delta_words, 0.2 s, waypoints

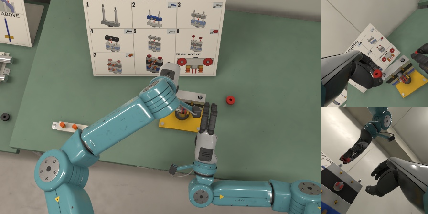R 139 934 300, 16 17 97, 2 -99 17, 33, tips 15 23 124, 21 71 125, 4 71 125. L 35 914 359, 0 100 -1, -14 -1 -99, 22, tips 15 -26 124, 22 -64 125, 4 -62 125. Base. Camera 1960, 1 95 32, 100 -1 0

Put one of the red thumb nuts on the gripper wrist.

R right 0 tipaway 0 open 1t500499500i500499500m500500500 L right 10 up 1 away 1 tipaway 0 close 14t502488497i499508498m499503499 B499500500
